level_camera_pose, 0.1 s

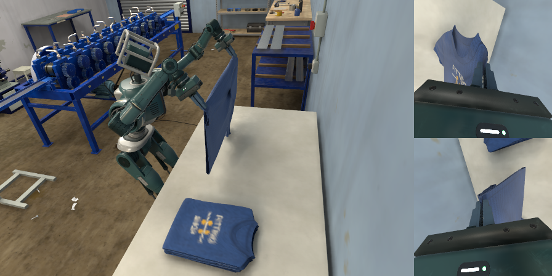R -52 533 975, 57 80 -16, -77 60 22, 4. L 125 536 1573, 57 81 -16, 78 -59 -23, 4. Base. Camera 1817, -4 58 81, 100 7 0
R487633494557580484423560522004 L531634643557581484578441477004 B500500500

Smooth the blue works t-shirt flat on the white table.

R493629492561577483426564522001 L537629642561577483574436479000
